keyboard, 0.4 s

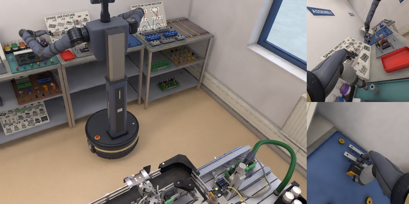R -363 1209 2449, 0 100 0, -48 0 88, 35, tips 15 22 124, 24 72 125, 6 72 125, -10 40 60, -21 39 54. L -852 1105 2038, 33 86 38, -56 50 -66, 96, tips 15 12 123, 21 -106 124, 4 -106 125, -13 -107 122, -28 -104 102. Base. Camera 1247, 5 65 76, 100 -8 0

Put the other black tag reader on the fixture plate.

R> a1 r26 s2 x14 ring 0 1 -1 little 0 1 -2
